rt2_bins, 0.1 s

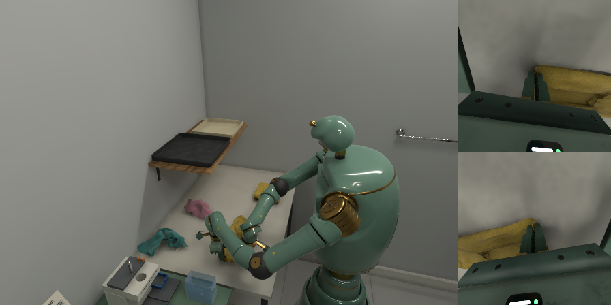R 412 148 18, 11 -10 -99, 0 99 -10, 4. L 526 159 20, -8 -6 -99, -1 -100 6, 5. Base. Camera 170 1057 1010, 29 -85 -43, -95 -30 -3

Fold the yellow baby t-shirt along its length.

0 128 128 131 129 127 128 255 128 128 131 128 127 128 241 128 128 128
